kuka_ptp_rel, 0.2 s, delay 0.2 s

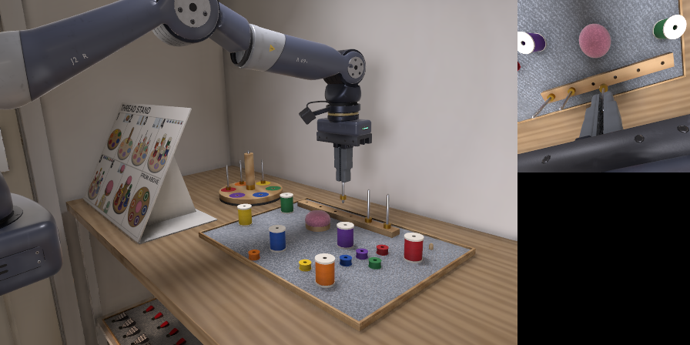R joints 19 78 24 0 78 -9, 698 -220 107, 0 0 -100, 18 98 0, 4. Torso joints 589. Base. Camera -20 -650 333, 70 67 -25, 68 -73 -5

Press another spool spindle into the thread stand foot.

PTP_REL {A1 -3.17, A2 -2.29, A3 4.34, A4 -0.10, A5 -2.05, A6 0.94}
GRIP(0.0)
